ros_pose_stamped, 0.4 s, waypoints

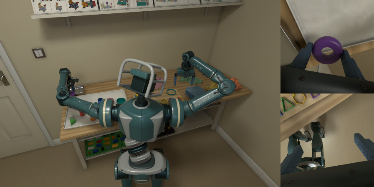R 285 -304 289, 0 0 -100, 0 -100 0, 110. L 437 615 103, 1 0 -100, -96 26 -1, 61. Base. Camera -686 -4 909, 81 1 -59, 1 -100 -1
right_pose: {position: {x: 0.2853, y: -0.3035, z: 0.2890}, orientation: {x: 1.000, y: -0.001, z: 0.000, w: 0.000}}
right_gripper: {position: 0.1100}
left_pose: {position: {x: 0.4371, y: 0.6145, z: 0.1027}, orientation: {x: -0.606, y: 0.795, z: -0.002, w: 0.002}}
left_gripper: {position: 0.0605}
base: {forward: 0.0000, left: 0.0000, turn_left: 0.000}

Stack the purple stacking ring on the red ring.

left_pose: {position: {x: 0.4418, y: 0.5735, z: 0.1645}, orientation: {x: -0.606, y: 0.795, z: -0.001, w: 0.001}}
left_gripper: {position: 0.0547}
base: {forward: -0.0002, left: 0.0001, turn_left: 0.000}
